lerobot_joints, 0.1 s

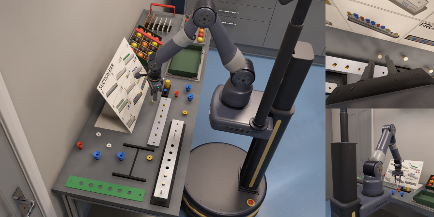R joints -7 42 97 0 41 -23, 479 52 55, 0 0 -100, 50 -86 0, 34. Torso joints 554. Base. Camera 227 1280 1213, 11 -70 -71, -98 -20 5
{"j1.pos": -7.1, "j2.pos": 42.0, "j3.pos": 96.6, "j4.pos": -0.2, "j5.pos": 41.3, "j6.pos": -23.0, "grip.pos": 31, "t1.pos": 554.3, "forward.pos": 0.0, "left.pos": 0.0, "turn_left.pos": 0.0}

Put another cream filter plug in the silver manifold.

{"j1.pos": -7.2, "j2.pos": 43.2, "j3.pos": 96.5, "j4.pos": -0.1, "j5.pos": 40.2, "j6.pos": -22.9, "grip.pos": 31, "t1.pos": 554.2, "forward.pos": 0.1, "left.pos": 0.0, "turn_left.pos": 0.0}
